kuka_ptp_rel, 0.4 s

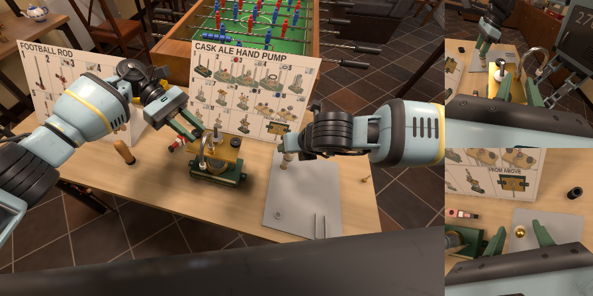R joints 103 55 -101 121 -134 69 79, 498 -248 102, 47 -1 -88, -3 -100 0, 56. L joints 89 17 -63 58 -52 97 -90, 500 27 204, -61 -70 -37, -76 65 1, 29. Torso joints 429. Base. Camera 175 -7 581, 58 -6 -81, -10 -100 0

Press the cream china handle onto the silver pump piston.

R: PTP_REL {A1 -2.67, A2 -0.67, A3 -0.65, A4 -1.78, A5 -2.80, A6 -2.07, A7 0.30}
R: GRIP(39.0)
L: PTP_REL {A1 2.52, A2 9.85, A3 -1.39, A4 12.94, A5 -3.87, A6 -5.02, A7 13.75}
L: GRIP(36.0)
